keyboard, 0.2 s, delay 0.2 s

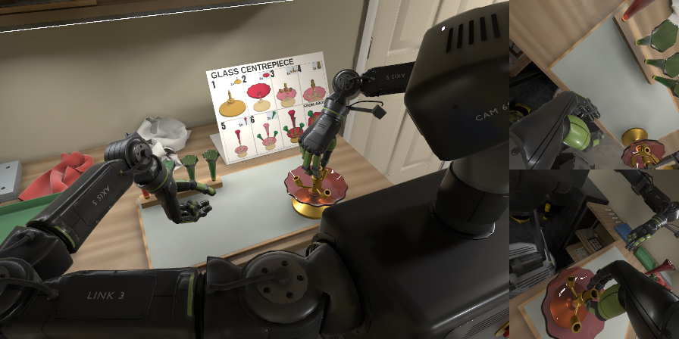R 163 563 683, 1 100 0, -70 1 -71, 15, tips 16 30 124, 24 60 125, 5 60 125, -10 43 56, -22 42 51. L -108 545 557, 83 41 38, 37 -91 17, 22, tips 15 -28 124, 24 -65 125, 6 -66 125, -10 -41 66, -21 -39 59. Base. Camera 700, 0 63 77, 100 0 0

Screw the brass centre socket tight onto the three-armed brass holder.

R> q24 z19 thumb 0 1 0 middle 1 0 1 ring 0 -1 4 little 0 -1 4 L> s1
